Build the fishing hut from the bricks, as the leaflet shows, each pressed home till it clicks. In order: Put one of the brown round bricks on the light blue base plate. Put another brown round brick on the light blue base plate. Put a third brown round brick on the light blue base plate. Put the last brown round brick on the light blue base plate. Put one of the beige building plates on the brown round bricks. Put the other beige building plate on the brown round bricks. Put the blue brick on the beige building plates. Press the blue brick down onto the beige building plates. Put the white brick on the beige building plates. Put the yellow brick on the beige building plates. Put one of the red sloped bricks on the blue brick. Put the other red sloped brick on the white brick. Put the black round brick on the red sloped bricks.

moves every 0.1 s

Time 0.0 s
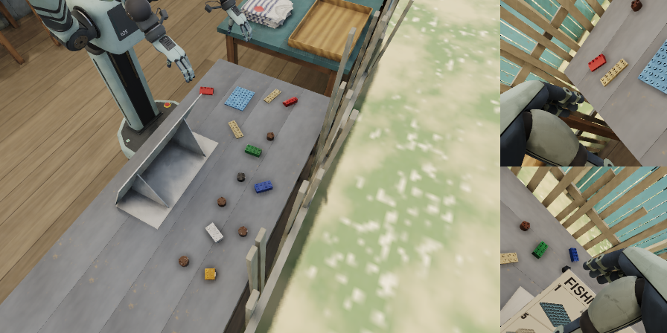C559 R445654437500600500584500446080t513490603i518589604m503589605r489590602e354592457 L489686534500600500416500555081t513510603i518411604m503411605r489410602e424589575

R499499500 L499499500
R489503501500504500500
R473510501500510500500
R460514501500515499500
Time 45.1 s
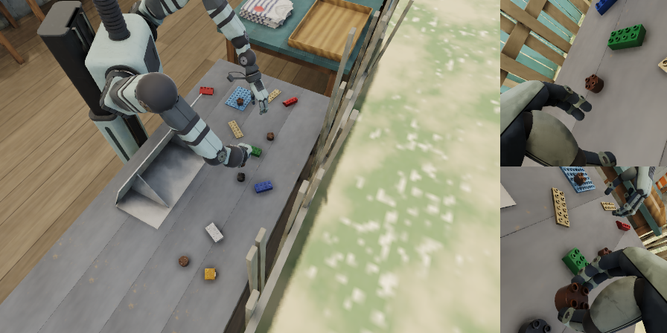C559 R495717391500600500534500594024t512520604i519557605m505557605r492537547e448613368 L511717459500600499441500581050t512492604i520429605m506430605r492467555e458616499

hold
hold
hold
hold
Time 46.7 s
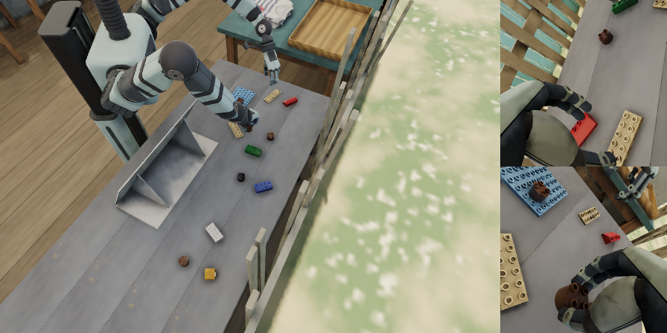C559 R501717434500600500557501583024t512520604i519557605m505558605r492537547e458609392 L525710497500600500457500590050t512492604i520429605m506430605r492467555e460620525

R501498564501511499500 L520488556500508500500
R499499563500512500500 L520488554500508500500
R497500563500512500500 L518489550500508500500
R495500563500512500500 L514490543500506500500
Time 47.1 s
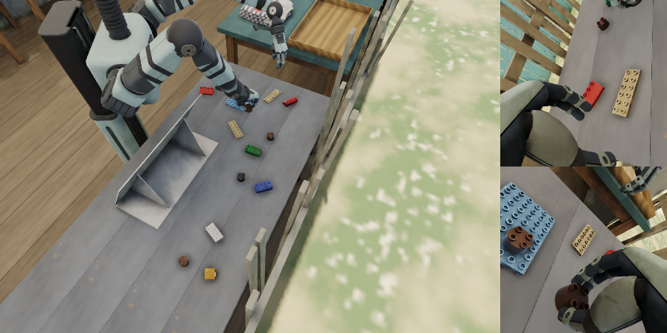C559 R501717461499600499569501572024t512520604i519557605m505558605r492537547e459609414 L533705519500600500468500595050t512492604i520429605m506430605r492467555e462632539

R494501563501512499500 L507493526500503500500
R493501562501512499500e499514541
R494502557501512500500e507521526 L499498498
R496503547500511500500e511526518
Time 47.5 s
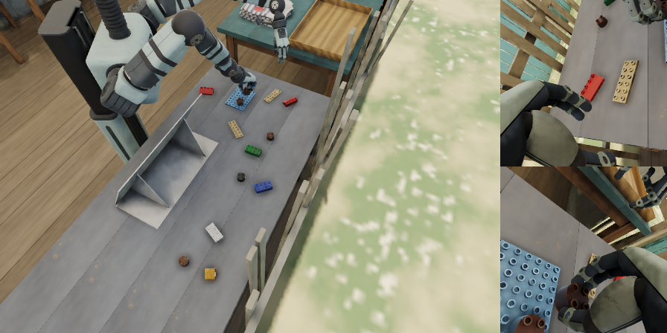C559 R499718486499600500581500559024t512520604i519557605m505558605r492537547e459613431 L535704524500600500469500595050t512492604i520429605m506430605r492467555e462638543

R497509533500508500500e512527514
R498513519500504499500e512524508
R499509508500502499500e508516504
Re503507501
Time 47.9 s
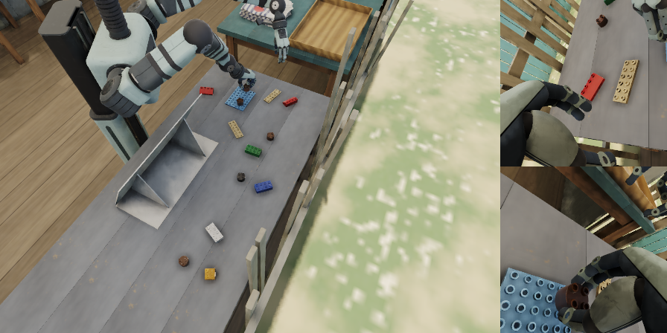C559 R498723494500600500584500554024t512520604i519557605m505558605r492537547e463622435 L535704524500600500469500595050t512492604i520429605m506430605r492467555e463638543

hold
hold
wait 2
R500500498 L498499498
R500500497 L497499497
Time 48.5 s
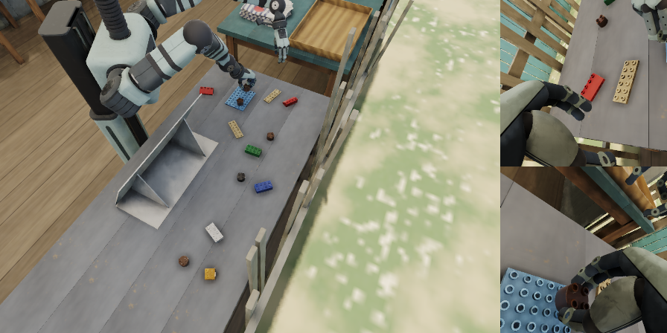C559 R498723494500600500584500554024t512520604i519557605m505558605r492537547e463622435 L535704523500600500469500595050t512492604i520429605m506430605r492467555e462639543

hold
R499499498
hold
L499499499
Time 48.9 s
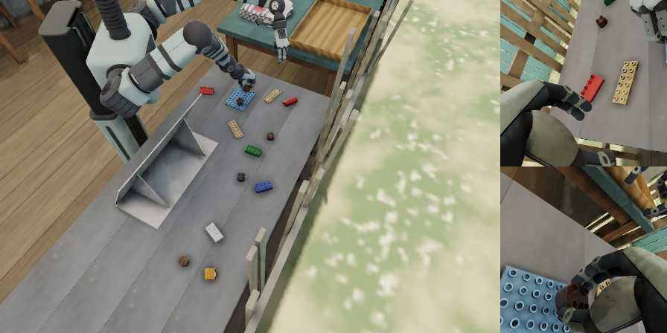C559 R498723493500600500584500554024t512520604i519557605m505558605r492537547e463622435 L534704523500600500469500595050t512492604i520429605m506430605r492467555e462638542

R499504499
R499513500500499500500e509516498
R499517500e512521496
R499512499
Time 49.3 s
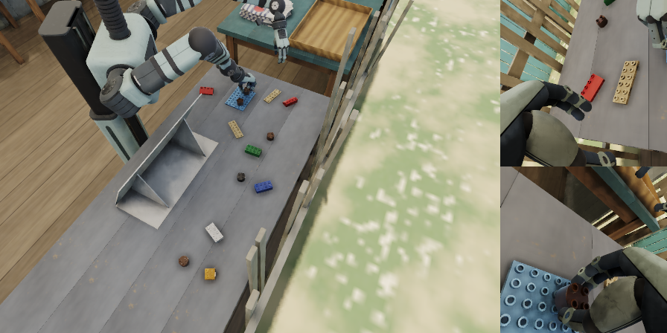C559 R498728493500600500584500555024t512520604i519557605m505558605r492537547e465627434 L535704523500600500469500595050t512492604i520429605m506430605r492467555e462638542

R499506499
R499503499e505508497
R500502499
hold
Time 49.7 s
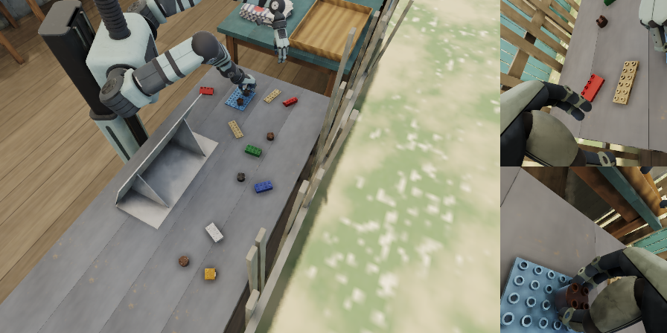C559 R499729493500600500584500555024t512520604i519557605m505558605r492537547e467630433 L535704523500600500469500595050t512492604i520429605m506430605r492467555e462638542

hold
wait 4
R498500499
hold
hold
